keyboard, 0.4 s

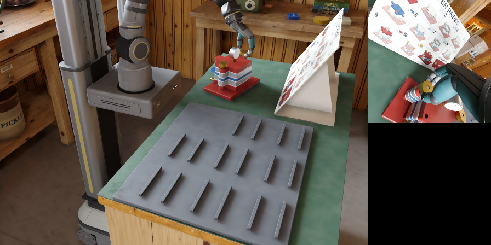R 226 535 1301, 0 100 -1, 66 0 -76, 23, tips 12 21 104, 19 57 106, 3 56 106. Base. Camera 657, 0 55 84, 100 1 0

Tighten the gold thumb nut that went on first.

> w1 q18 x14
